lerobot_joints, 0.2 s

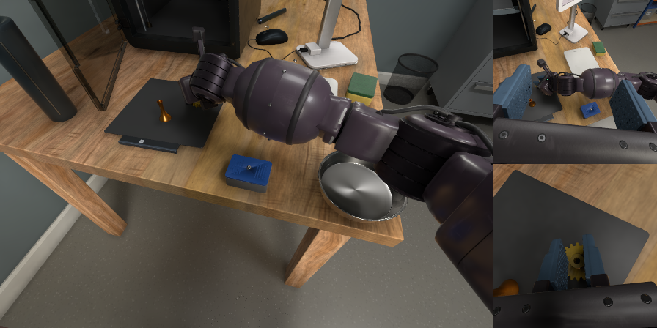R joints 110 16 -67 73 29 -52 -131, 795 263 35, 59 53 -61, 66 -75 -1, 21. L joints 10 102 82 144 83 -64 -127, 550 235 427, 85 -38 -35, -42 -91 -3, 94. Torso joints 55. Camera 347 19 374, 59 16 -79, 26 -97 0
{"right_j1.pos": 109.6, "right_j2.pos": 15.9, "right_j3.pos": -66.6, "right_j4.pos": 72.7, "right_j5.pos": 29.1, "right_j6.pos": -51.9, "right_j7.pos": -131.3, "right_grip.pos": 22, "left_j1.pos": 10.2, "left_j2.pos": 102.2, "left_j3.pos": 81.7, "left_j4.pos": 143.8, "left_j5.pos": 83.0, "left_j6.pos": -63.7, "left_j7.pos": -126.9, "left_grip.pos": 100, "t1.pos": 54.9}

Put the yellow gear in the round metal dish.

{"right_j1.pos": 109.7, "right_j2.pos": 15.9, "right_j3.pos": -66.6, "right_j4.pos": 72.7, "right_j5.pos": 29.1, "right_j6.pos": -51.9, "right_j7.pos": -131.3, "right_grip.pos": 13, "left_j1.pos": 10.2, "left_j2.pos": 102.2, "left_j3.pos": 81.7, "left_j4.pos": 143.8, "left_j5.pos": 83.0, "left_j6.pos": -63.7, "left_j7.pos": -126.8, "left_grip.pos": 100, "t1.pos": 54.9}
